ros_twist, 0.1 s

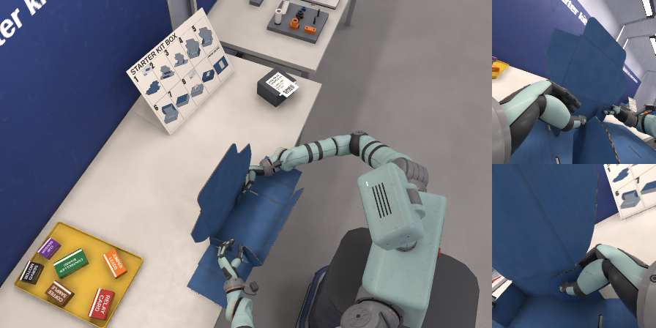R 601 -98 852, 10 98 -19, 99 -10 0, 4, tips 13 18 105, 17 34 102, 4 35 102. L 522 99 871, 0 -98 -19, -96 6 -26, 16, tips 13 -25 104, 17 -53 106, 3 -54 104. Base. Camera 321 509 2137, 19 -47 -86, -92 -38 0

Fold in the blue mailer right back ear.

right_twist: {linear: {x: 0.017, y: 0.005, z: -0.004}, angular: {x: 0.00, y: 0.00, z: 0.12}}
right_gripper: {position: 0.000}
right_thumb: {thumb_x: 0.000, thumb_y: 0.000, thumb_z: 0.000}
right_index: {index_x: 0.000, index_y: 0.000, index_z: 0.000}
right_middle: {middle_x: 0.000, middle_y: 0.000, middle_z: 0.000}
left_twist: {linear: {x: 0.000, y: 0.000, z: 0.000}, angular: {x: 0.00, y: 0.00, z: 0.00}}
left_gripper: {position: 0.016}
left_thumb: {thumb_x: 0.000, thumb_y: 0.000, thumb_z: 0.000}
left_index: {index_x: 0.000, index_y: 0.000, index_z: 0.000}
left_middle: {middle_x: 0.000, middle_y: 0.000, middle_z: 0.000}
cmd_vel: {linear: {x: 0.000, y: 0.000}, angular: {z: 0.00}}
